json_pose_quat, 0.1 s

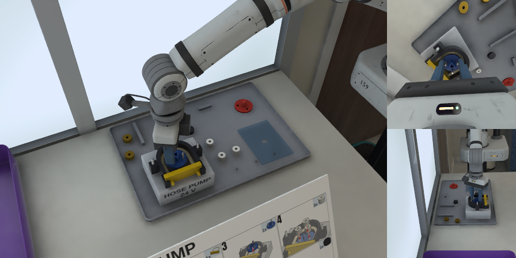R 756 -28 97, 0 0 -100, -51 -86 0, 34. Camera 926 492 794, -26 -60 -75, -91 41 -1
{"arm": {"position": [0.756, -0.028, 0.097], "rotation": [0.000, 0.965, -0.264, -0.001], "gripper": 0.034}}

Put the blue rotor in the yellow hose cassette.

{"arm": {"position": [0.756, -0.028, 0.091], "gripper": 0.025}}
